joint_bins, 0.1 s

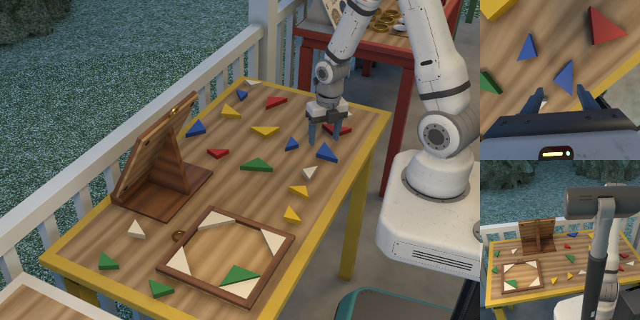R joints 27 23 137 1 20 23, 376 -158 69, 1 1 -100, -78 -63 -1, 67. Torso joints 505. Base. Camera 142 1140 960, 29 -75 -60, -94 -35 -1

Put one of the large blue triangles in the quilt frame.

129 132 128 126 124 129 147 128 128 128 128
